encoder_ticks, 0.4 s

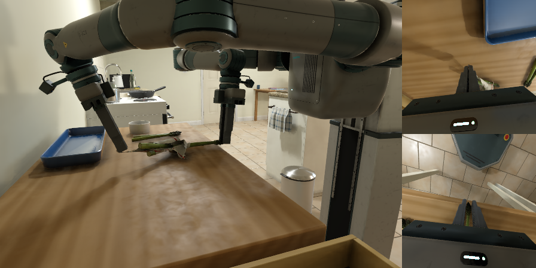R joints 91 19 -95 138 -102 83 -76, 383 -10 23, 11 11 -99, -28 96 8, 17. L joints 94 18 -99 58 113 -98 -129, 683 138 60, -34 -7 -94, 20 -98 0, 2. Torso joints 667. Base. Camera 539 742 235, -10 -96 -24, -99 11 -2
3081,2265,962,3622,884,2998,1182,17,3120,2256,919,2711,3337,929,585,2,667,0,0,2048

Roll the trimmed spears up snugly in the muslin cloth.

3032,2367,994,3644,868,2904,1114,15,3120,2254,919,2702,3334,928,579,2,667,0,0,2048
